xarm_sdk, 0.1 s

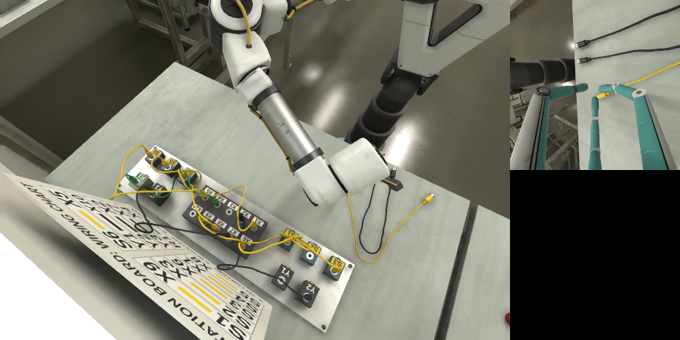R 358 -41 62, -53 12 -84, 66 -55 -50, 22, tips 0 -22 200, 13 8 199, -13 8 199. Base. Camera 771 -139 688, -40 -22 -89, -46 89 -2
arm.set_servo_cartesian([357.8, -41.0, 62.1, -149.0, 12.2, 57.5])
arm.set_gripper_position(108)
arm.move_thumb(0.0, -22.2, 199.8)
arm.move_index(13.0, 7.6, 199.4)
arm.move_middle(-13.3, 7.7, 199.4)
base.move(0.0, 0.0, 0.0)

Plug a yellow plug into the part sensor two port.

arm.set_servo_cartesian([363.6, -37.0, 63.7, -142.9, 10.5, 68.2])
arm.move_thumb(0.0, -22.1, 199.8)
arm.move_index(13.6, 7.6, 199.4)
arm.move_middle(-13.7, 7.2, 199.6)
